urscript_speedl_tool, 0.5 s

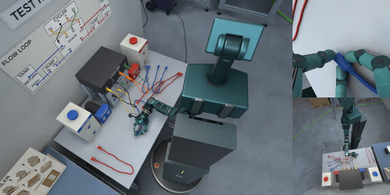R -144 1217 415, -38 69 -61, 36 72 59, 18, tips 0 -21 152, 14 8 151, -13 8 151. Base. Camera 2055, -6 86 50, 100 6 0

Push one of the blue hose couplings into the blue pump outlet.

speedl(in_tool([0.001, 0.001, -0.002, 0.21, -0.01, 0.00]), a=5)
rq_move(249)
set_thumb([0.000, 0.000, 0.000])
set_index([0.000, 0.000, 0.000])
set_middle([0.000, 0.000, 0.000])
set_base([0.000, 0.000, 0.000])
